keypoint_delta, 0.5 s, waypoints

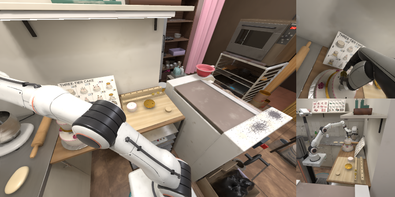R -538 428 399, 0 100 0, -3 0 100, 10, tips 21 44 177, 22 88 178, 10 63 90, -14 60 80, -31 59 72. Base. Camera 1599, 0 66 75, 100 0 0

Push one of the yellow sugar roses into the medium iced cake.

R502502499499501511500501490t501509498i501492498m500500500r500500500l501500500 B500500500
